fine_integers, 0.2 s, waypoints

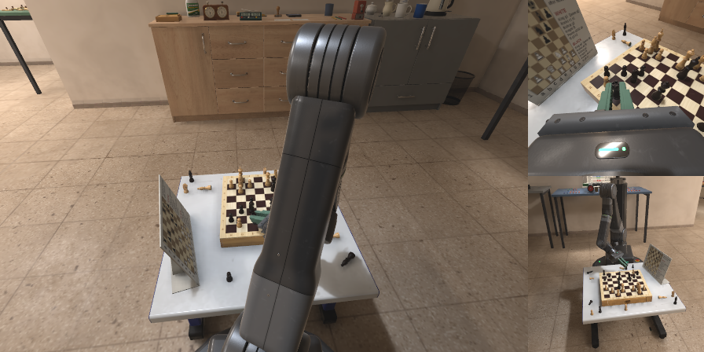R 452 27 508, 57 67 -47, 78 -62 8, 12. Base. Camera -83 0 1075, 79 1 -61, 1 -100 0
45216,2689,50778,-21428,-11003,-13318,1213,0,0,0

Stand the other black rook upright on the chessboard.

45719,3075,50200,-20398,-9759,-14055,249,-12,-13,-1
